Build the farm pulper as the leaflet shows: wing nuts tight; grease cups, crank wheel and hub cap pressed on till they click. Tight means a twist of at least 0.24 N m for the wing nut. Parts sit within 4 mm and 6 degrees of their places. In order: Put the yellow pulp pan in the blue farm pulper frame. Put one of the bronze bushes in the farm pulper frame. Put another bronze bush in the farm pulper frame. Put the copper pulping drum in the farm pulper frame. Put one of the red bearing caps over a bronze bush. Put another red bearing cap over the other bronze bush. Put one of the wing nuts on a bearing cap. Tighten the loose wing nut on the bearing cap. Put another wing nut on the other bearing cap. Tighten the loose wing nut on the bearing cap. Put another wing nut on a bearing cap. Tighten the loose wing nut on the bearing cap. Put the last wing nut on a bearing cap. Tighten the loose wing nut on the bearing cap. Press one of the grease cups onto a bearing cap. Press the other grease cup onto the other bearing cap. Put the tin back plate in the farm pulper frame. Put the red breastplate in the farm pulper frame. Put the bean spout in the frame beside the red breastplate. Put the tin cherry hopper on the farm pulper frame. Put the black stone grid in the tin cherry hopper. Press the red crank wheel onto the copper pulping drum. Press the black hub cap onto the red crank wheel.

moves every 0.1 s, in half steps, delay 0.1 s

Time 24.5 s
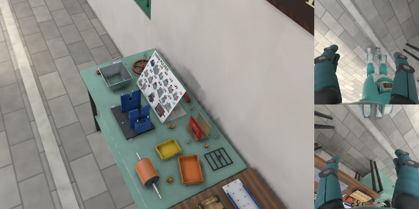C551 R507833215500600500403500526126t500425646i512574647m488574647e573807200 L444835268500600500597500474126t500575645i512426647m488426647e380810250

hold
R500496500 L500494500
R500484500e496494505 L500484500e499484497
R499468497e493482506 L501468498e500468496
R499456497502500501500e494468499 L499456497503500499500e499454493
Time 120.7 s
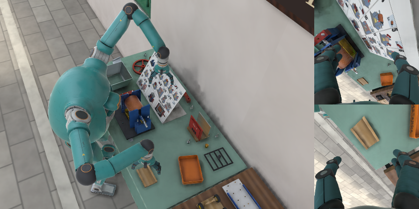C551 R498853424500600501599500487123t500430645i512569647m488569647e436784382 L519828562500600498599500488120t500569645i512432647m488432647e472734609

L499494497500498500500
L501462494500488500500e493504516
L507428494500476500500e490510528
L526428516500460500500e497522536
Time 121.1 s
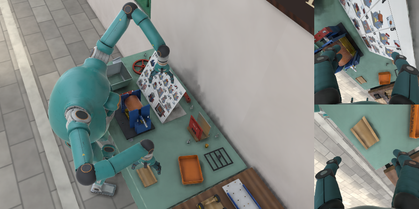C551 R498853423500600501599500487123t500430645i512569647m488569647e436784382 L519823561500600498600500494120t500569645i512432647m488432647e471734610

L548450539501448503500e511534534
L573472552501442503500e528540521
L591490556501442503500e540544509
L595498552500442500500e546546501
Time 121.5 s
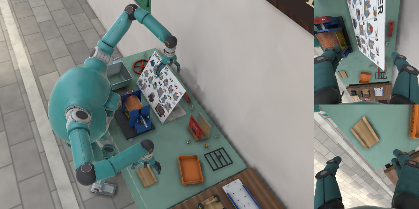C551 R498853424500600501599500487123t500430645i512569647m488569647e436784382 L531813569500600498595501532120t500569645i512432647m488432647e473741616

L593504551502440501500e546538486
L590506549502440501500e545524468
L587508546503442499500e543526467
Re500502500 L582524541503442499500e549542469
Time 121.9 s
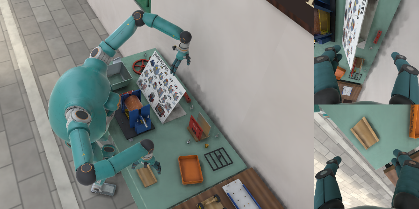C551 R498853424501600501599499487123t500430645i512569647m488569647e436784382 L551814580499600499572502570120t500569645i512432647m488432647e483749613

L577542539501442498500
L556560527501442498500
L532588517503440499500
L515600507501442498500
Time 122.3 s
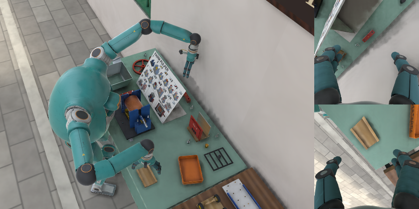C551 R498853424500600501599500487123t500430645i512569647m488569647e436784382 L565825587499600499535501594120t500569645i512432647m488432647e493758606

L505608502501442498500e515544511
L501614498500442500500e517548506
L499620497500442500500
L499622497501444498500e519554497
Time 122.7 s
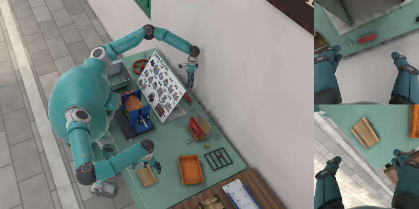C551 R498853424501600501599499487123t500430645i512569647m488569647e436784382 L566848587499600500492500600120t500569645i512432647m488432647e497768607

L496624498500450500500e520564500
L496606500500466500500
L497584503501480498500
L499542502
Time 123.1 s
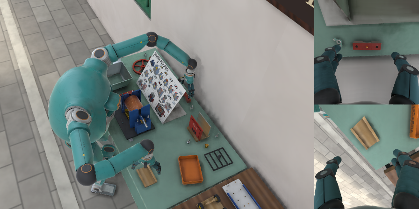C551 R498853424500600501599500487123t500430645i512569647m488569647e436785382 L566873587499600500462500592120t500569645i512432647m488432647e501780606

L498516499500498500500
L500500500
hold
L502502501
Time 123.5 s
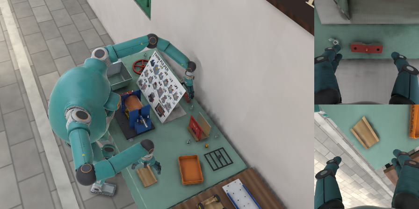C551 R498853424501600501599500487123t500430645i512569647m488569647e436784382 L566876587500600500459500591120t500569645i512432647m488432647e502783605

L505514502
L510530502
L511548500
L507556499499500497500
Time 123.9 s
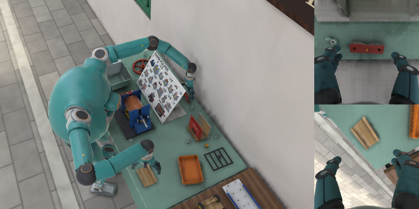C551 R498853424500600501599500487123t500430645i512569647m488569647e436784382 L567881587499600500460500591120t500569645i512432647m488432647e503786604

L503548499
L500530500
L501514498500500500500
hold
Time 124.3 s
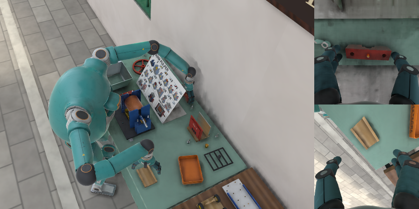C551 R498853424501600501599500487123t500430645i512569647m488569647e436784382 L568890587500600500459500591120t500569645i512432647m488432647e504793602

hold
hold
L499502502
L497504503
hold
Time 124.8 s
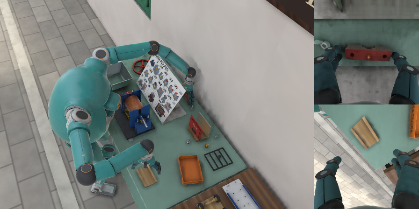C551 R498853424501600501599500487123t500430645i512569647m488569647e436784382 L568890587500600500459500591120t500569645i512432647m488432647e504794602

hold
hold
Lt500490500i500508500m500508500
Lt500487500i500511500m500511500
Lt500488500i500511500m500511500
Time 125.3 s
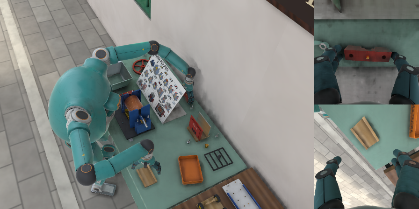C551 R498853424500600501599500487123t500430645i512569647m488569647e436784382 L567890587500600500459500591112t500565646i512436647m488436647e504794602

Lt500493500i500510500m500511500
Lt500503501i500500501m500500501
Lt500490503i500509502m500509502
Lt500475501i500518501m500518501
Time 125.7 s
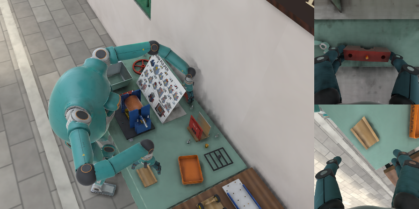C551 R498853424500600501599500487123t500430645i512569647m488569647e436784382 L567890587500600500459500591099t500559646i512443647m488443647e504794602

Lt500468499i500525500m500525500
hold
Lt500466496i500529498m500529498
L500494500
L502480501
L504466502
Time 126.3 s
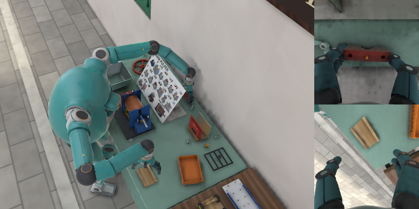C551 R498853424500600501599500487123t500430645i512569647m488569647e436785382 L567890587500600500459500591094t500557646i512446648m488446648e504794602

L502462501
L500472500
L500486500i500526498m500526498
hold
